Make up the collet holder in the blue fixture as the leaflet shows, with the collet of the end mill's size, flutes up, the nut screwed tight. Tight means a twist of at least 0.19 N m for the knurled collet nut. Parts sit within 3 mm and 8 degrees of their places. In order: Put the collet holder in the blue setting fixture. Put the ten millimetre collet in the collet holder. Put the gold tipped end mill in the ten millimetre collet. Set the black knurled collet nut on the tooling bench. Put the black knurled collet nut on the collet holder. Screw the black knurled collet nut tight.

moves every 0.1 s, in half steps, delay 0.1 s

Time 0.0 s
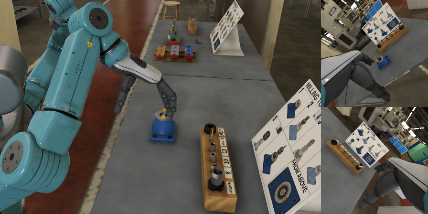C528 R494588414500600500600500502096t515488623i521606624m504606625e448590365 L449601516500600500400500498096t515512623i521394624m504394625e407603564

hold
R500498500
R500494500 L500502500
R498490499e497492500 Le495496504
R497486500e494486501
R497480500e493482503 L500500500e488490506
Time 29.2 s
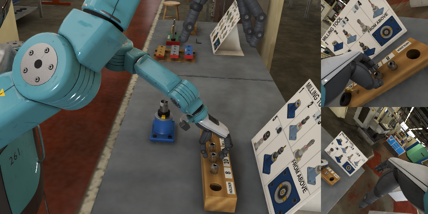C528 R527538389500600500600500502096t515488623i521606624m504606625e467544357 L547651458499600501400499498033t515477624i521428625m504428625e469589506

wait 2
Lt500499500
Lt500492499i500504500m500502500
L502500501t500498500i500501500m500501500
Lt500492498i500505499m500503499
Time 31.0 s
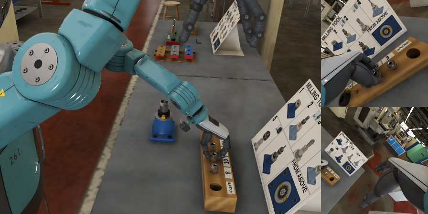C528 R527538389500600500600500502096t515488623i521606624m504606625e467544357 L547652458499600501400499498017t515469624i521436625m504437625e469589506

hold
hold
L500496500m500504499
L500492500
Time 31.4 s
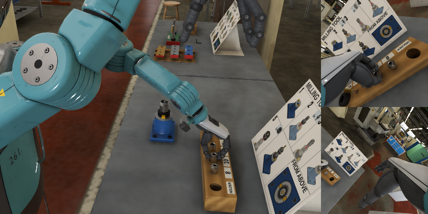C528 R527538389500600500600500502096t515488623i521606624m504606625e467544357 L547652458499600501400499498017t515469624i521437625m504438625e469589506

L500486500
L500482500
L500476500
L501470498t502485495i499511497e499480502
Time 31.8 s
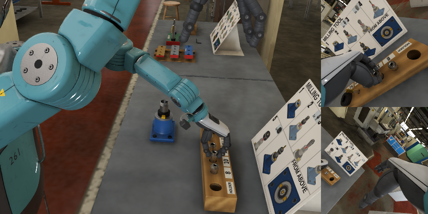C528 R527538389500600500600500502096t515488623i521606624m504606625e467544357 L547649458499600501400499498017t515469624i521436625m504438625e469587507

L501466498t502483494i499512496m500505498e499476502
L500464500t502481494i499514496m500506498
L497470505t502481493i500515495
L494478508
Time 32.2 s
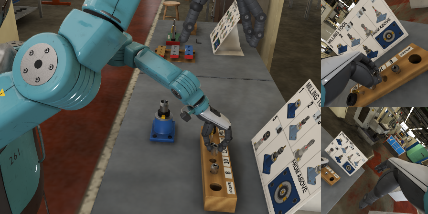C528 R527538389500600500600500502096t515488623i521606624m504606625e467544357 L547642458500600501400500498016t515468624i521436626m504438625e468583507

L488478516m501506497
L483474524
L478472531
L475470539
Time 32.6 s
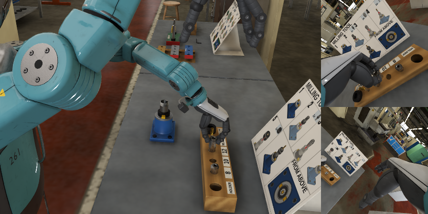C528 R527538389500600500600500502096t515488623i521606624m504606625e467544357 L544638461500600501400500498016t515468624i522437625m504438625e466582511

L472470546
L468472551
L464474553e458482549
L462476556
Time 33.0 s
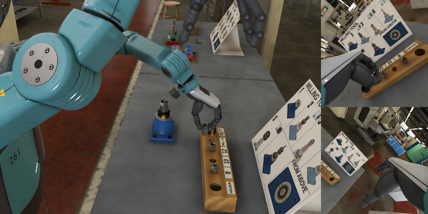C528 R527538389500600500600500502096t515488623i521606624m504606625e467544357 L539632471500600501400500498016t515468624i522437625m504438625e460579520

L460480560
L461486561
L460488563
L457490563
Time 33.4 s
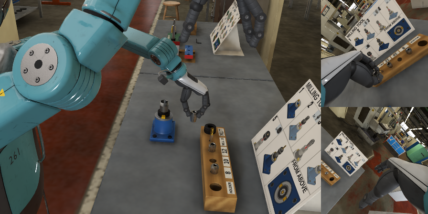C528 R527538389500600500600500502096t515488623i521606624m504606625e467544357 L529627485500600500400500498016t515468624i522437625m504438625e447578533

L456492565
L459492564
L464494560
L466496557
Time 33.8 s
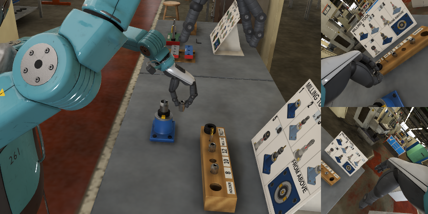C528 R527538389500600500600500502096t515488623i521606624m504606625e467544357 L522626497500600500400500498016t515468624i522437625m504438625e438579539

L466498554
L466500554
L470500549
L474500543
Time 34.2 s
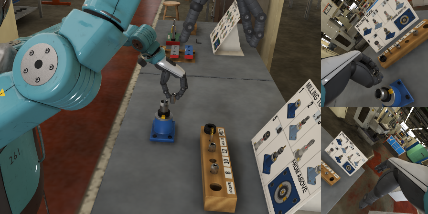C528 R527538389500600500600500502096t515488623i521606624m504606625e467544357 L514625509500600500400500498016t515468624i522437625m504438625e426580544

L480500535
L482500529
L486498520t503481494i498515495
L491498513
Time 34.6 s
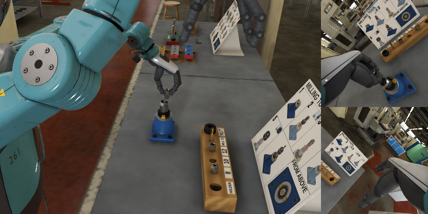C528 R527538389500600500600500502096t515488623i521606624m504606625e467544357 L510625517500600500400500498016t515468624i522437625m504438625e419581547

hold
L499500502
hold
hold
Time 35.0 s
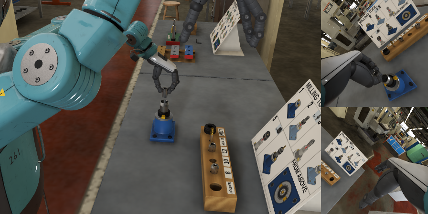C528 R527538389500600500600500502096t515488623i521606624m504606625e467544357 L508625519499600501400499498016t516468624i522437625m504438625e417582547

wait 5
L500504500
L497510500
L497514500
L497514500
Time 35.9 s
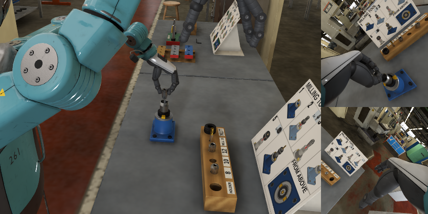C528 R527538389500600500600500502096t515488623i521606624m504606625e467544357 L508627519499600501400499498016t516468624i522437625m504438625e417582547

L500516500
L502520501
L502518501
L500516500
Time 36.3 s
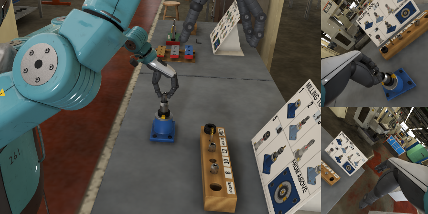C528 R527538389500600500600500502096t515488623i521606624m504606625e467544357 L508631519499600501400499498016t516468624i522437625m504438625e417583547

L499514502
L499512502
L500510500
L500510500
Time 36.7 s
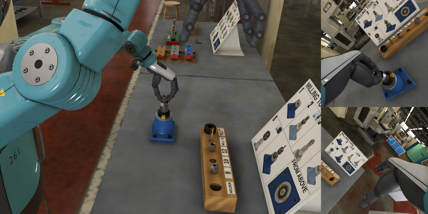C528 R527538389500600500600500502096t515488623i521606624m504606625e467544357 L508633519499600501400499498016t516468624i522437625m504438625e417583547

L500508500
L500506500
hold
Lm500504499
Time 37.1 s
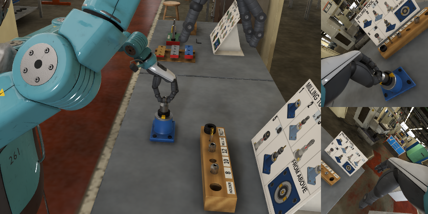C528 R527538389500600500600500502096t515488623i521606624m504606625e467544357 L508634519500600501400500498016t516468624i522437625m504438624e417583547

hold
hold
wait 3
Lt501481493m501504499
hold
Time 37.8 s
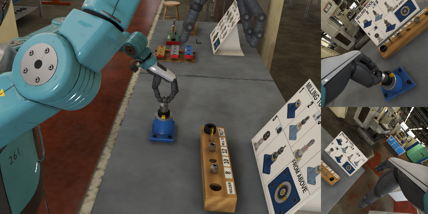C528 R527538389500600500600500502096t515488623i521606624m504606625e467544357 L508634519500600501400500498016t516468624i522437625m504438624e417583547

Lt500489497i499508497m500502499
L497500500t500499500i500501500m500501500
Lt500501500i500499500m500499500
L500500500t500501500i500498500m500498500
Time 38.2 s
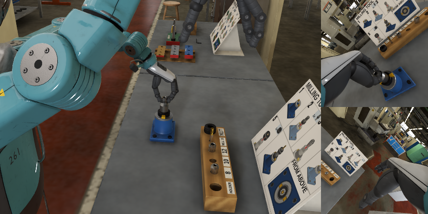C528 R527538389500600500600500502096t515488623i521606624m504606625e467544357 L508634519500600501400500498018t516470625i522436626m504438624e417583547

Lt500501500i500498500m500498500
Lt500502500i500497500m500497500
Lt500506500i500494500m500492501
Li500495500m500491501
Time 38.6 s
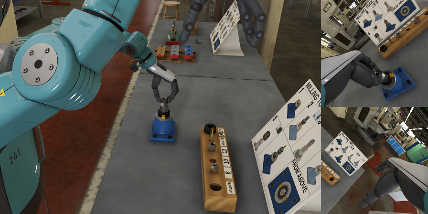C528 R527538389500600500600500502096t515488623i521606624m504606625e467544357 L508634519499600501400499498022t516471624i522434626m504436624e417583547

Lt499504500m500495501
Lm500499500
hold
hold
L500494500
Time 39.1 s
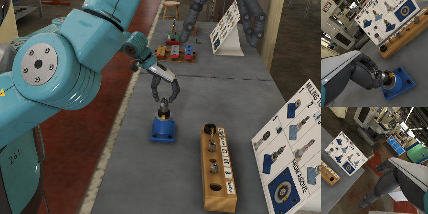C528 R527538389500600500600500502096t515488623i521606624m504606625e467544357 L508634519499600501400499498033t515477625i522429626m504429625e417583547

L500486500
L500480500
L500478500
L500478500
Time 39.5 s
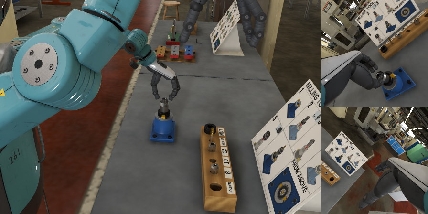C528 R527538389500600500600500502096t515488623i521606624m504606625e467544357 L508631519499600501400499498033t515477625i522429626m504429625e417583547

L500482500i499501500m500501500
L506490495
L513496489
L523500482
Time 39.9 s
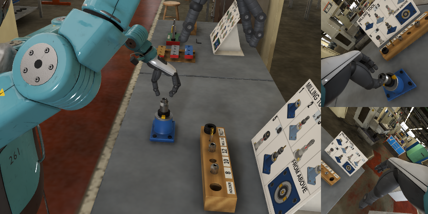C528 R527538389500600500600500502096t515488623i521606624m504606625e467544357 L509628518499600501400499498032t515477625i521430626m504429625e418582547

L530502475t500499500i500501500e539488491
L540504467m500501500
L548502461i500501500m500499500
L554504455t500499500m500501500
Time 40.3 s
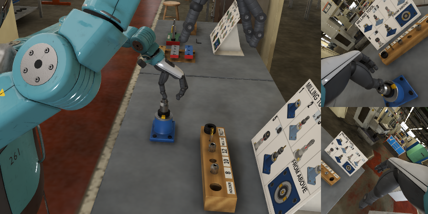C528 R527538389500600500600500502096t515488623i521606624m504606625e467544357 L516629512499600501400499498031t515476625i521430626m504430625e425581545

L558502453i500501500m500499500
L559502451m500502500
L562504451t500499500
L562508451
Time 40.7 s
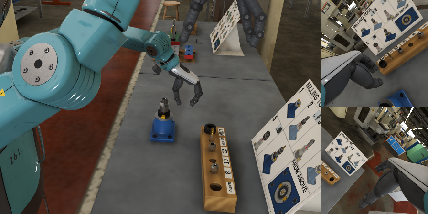C528 R527538389500600500600500502096t515488623i521606624m504606625e467544357 L530629501499600501400499498029t515475625i521431626m504431625e442579537

L560512450t500499500i500501500m500501500
L557516452m500501500e555496454
L552518458m500499500
L544520465t500499500m500501500
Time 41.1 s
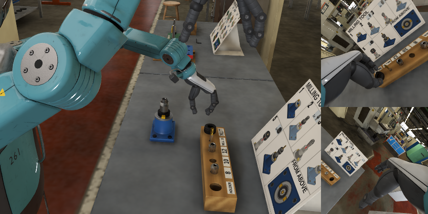C528 R527538389500600500600500502096t515488623i521606624m504606625e467544357 L542632491499600501400499498028t516475625i521432626m504432625e454579527

L535524471i500501500m500499500
L527522480t500495499i500504499m500501500
L519516487t499499500i500501500m500501500
L509508494
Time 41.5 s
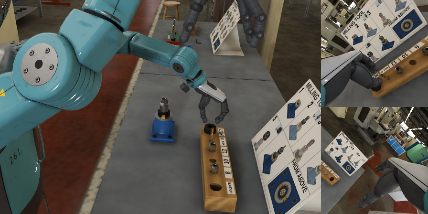C528 R527538389500600500600500502096t515488623i521606624m504606625e467544357 L548637486499600501400499498024t516472624i521434625m504432625e459581521

Lm500501500
hold
L500500500
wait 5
L500504500
L500510500t500499500m500501500
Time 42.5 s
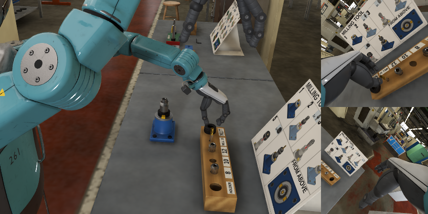C528 R527538389500600500600500502096t515488623i521606624m504606625e467544357 L549637486499600501400499498025t515473625i521434626m504433625e460582520

L500518500
L498522499i500501500m500499500
L498526499m500501500
L499530502t500499500m500499500
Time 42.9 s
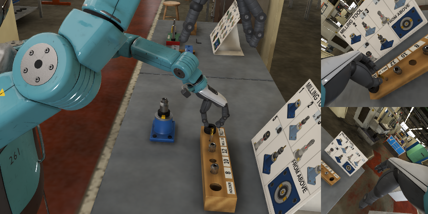C528 R527538389500600500600500502096t515488623i521606624m504606625e467544357 L548641485499600501400499498024t515472625i521434626m504433625e460584520

L499528502m500502500
L500526500i500501500
L501518498
L501512498
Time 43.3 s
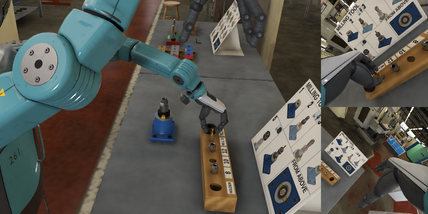C528 R527538389500600500600500502096t515488623i521606624m504606625e467544357 L548646486499600501400499498022t515471625i521435626m504435625e461586520

hold
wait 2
Lt500498499i500502499
Lt500493499i500505499m500502500
Lt500499500i500501500m500500501
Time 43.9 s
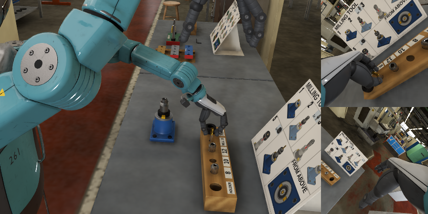C528 R527538389500600500600500502096t515488623i521606624m504606625e467544357 L548648485499600501400499498019t515470624i521437625m504435625e461587519

Lt501494498i500504499m500502499
Lt500500501i501500501m500502500
Lt500498501i501503501m500505500
Li500503501
Lt500496500i500506500m500505500
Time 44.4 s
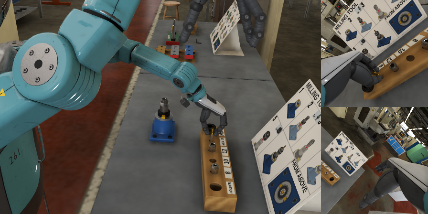C528 R527538389500600500600500502096t515488623i521606624m504606625e467544357 L548648485499600501400499498012t515466625i521440626m504439625e461587519

Lt500495500i500507500m500505500
Lt500495500i500507500m500505500
Lt500495500m500505500
Lt500495498i499505498m500502499
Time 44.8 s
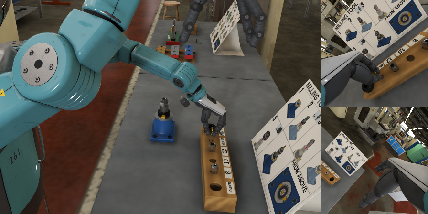C528 R527538389500600500600500502096t515488623i521606624m504606625e467544357 L548648485499600501400500498002t515463625i521446627m504444626e461587519

Lt501487495i499509496m500503498
Lt502480491i499513494m501506496
Lt502480492m501508496
Lt501483493i499510495
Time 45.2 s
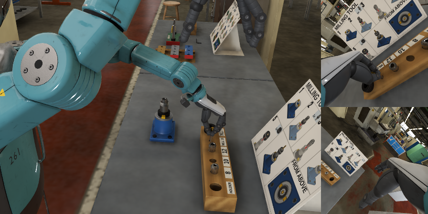C528 R527538389500600500600500502096t515488623i521606624m504606625e467544357 L548648485499600501400499498000t516459624i521452624m504443626e461587519

Lt500490496i498506497m500508496
hold
Lt500493498i498503499m500505498
Lt501489496i499505498m501505498
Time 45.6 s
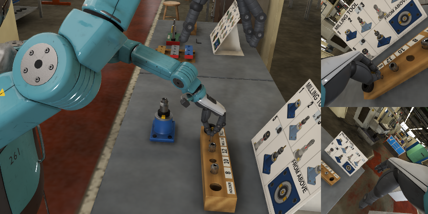C528 R527538389500600500600500502096t515488623i521606624m504606625e467544357 L548648485499600501400499498000t515460624i521452624m504444625e461587519

Lt502486495i499507497m501506497
hold
hold
hold
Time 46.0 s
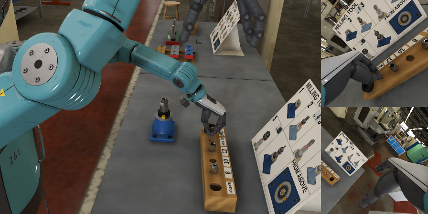C528 R527538389500600500600500502096t515488623i521606624m504606625e467544357 L548648485499600501400499498000t515460624i521452624m504443626e461587519

L500496500
L500494500
L500488500
L499486502
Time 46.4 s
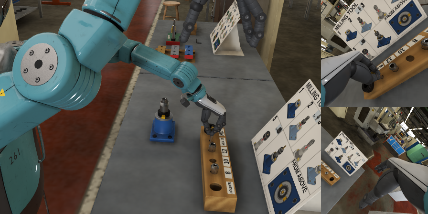C528 R527538389500600500600500502096t515488623i521606624m504606625e467544357 L548647485499600501400499498000t514460624i520452624m504443626e461586520

L500486500
L501490498
L501494498t503486495
Lt503484494i499509496m501509496
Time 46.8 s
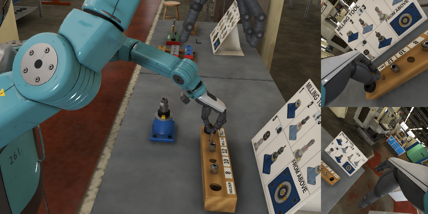C528 R527538389500600500600500502096t515488623i521606624m504606625e467544357 L548645485499600501400499498000t514460624i520452624m504442626e461585520

Lt503482493i499510496
Lt504481492i499510495
Lt503482492i500508496m500510495
hold
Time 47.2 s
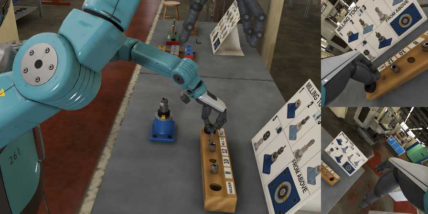C528 R527538389500600500600500502096t515488623i521606624m504606625e467544357 L548645485499600501400499498000t514459624i519454624m504442626e461585520

Li500509496
Lm501510496
hold
hold
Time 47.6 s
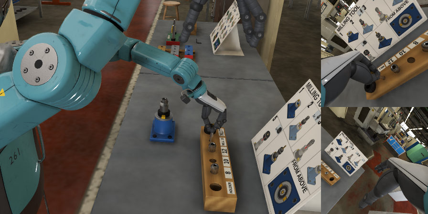C528 R527538389500600500600500502096t515488623i521606624m504606625e467544357 L548645485499600501400500498000t513459623i520453624m503442626e461585520

hold
hold
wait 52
L500496500
L500490500
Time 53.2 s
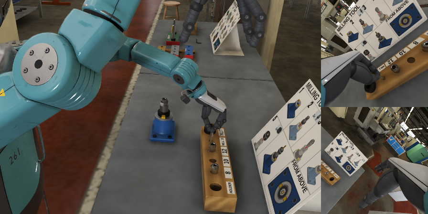C528 R527538389500600500600500502096t515488623i521606624m504606625e467544357 L548644485499600501400499498000t512459623i519453624m503442626e461585520

L499484502
L499480502
L499476502
L500472500e500480500
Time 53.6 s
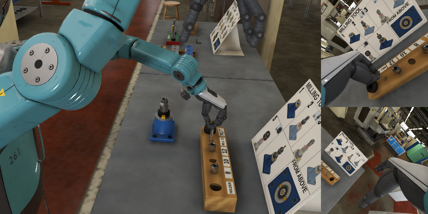C528 R527538389500600500600500502096t515488623i521606624m504606625e467544357 L548640485500600500400500498000t512459623i519453624m503442626e460584520

L502470501t505484494i501508496m501509496
L503472500t504487496i501506498m501508497
L500476500
L500478500t503490497i499504498m501507497
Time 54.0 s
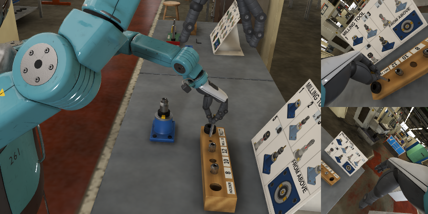C528 R527538389500600500600500502096t515488623i521606624m504606625e467544357 L548635485499600501400499498000t513459624i521453624m503442626e460580520

L500482500t503492497i499503498m501506497
L500488500
Lt503491497
L500498500t501490496i500504498m501507496
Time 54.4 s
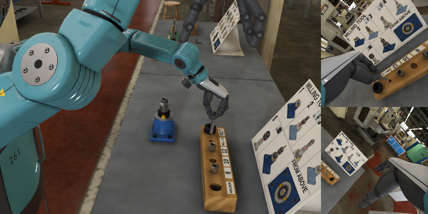C528 R527538389500600500600500502096t515488623i521606624m504606625e467544357 L548632485499600501400499498000t514459624i520453624m504442626e460580520

Lt502487495i500506498m501508496
hold
hold
hold
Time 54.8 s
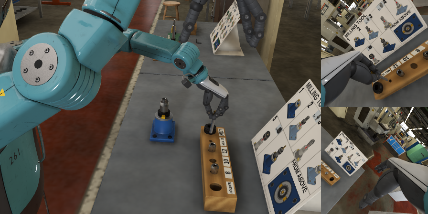C528 R527538389500600500600500502096t515488623i521606624m504606625e467544357 L548632485499600501400499498000t514459624i522453624m504442626e460579520

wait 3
L496496502
L495492504
L490486507501500498500
L486482510
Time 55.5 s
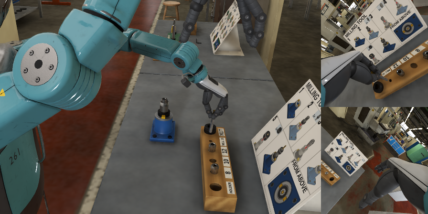C528 R527538389500600500600500502096t515488623i521606624m504606625e467544357 L548631486500600501400500498000t514459624i522453624m505442626e459579522

L481476513
L477472518
L473472520501500498500
L471476523
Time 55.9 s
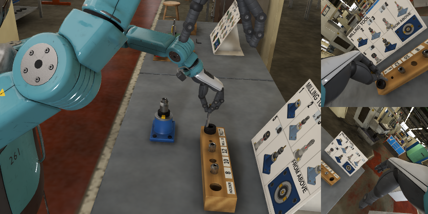C528 R527538389500600500600500502096t515488623i521606624m504606625e467544357 L544626489500600501400500498000t514459624i522453624m505442626e456577525

L469476527503500500500
L466476527503500500500
L462478529503500500500
L461478531501500498500
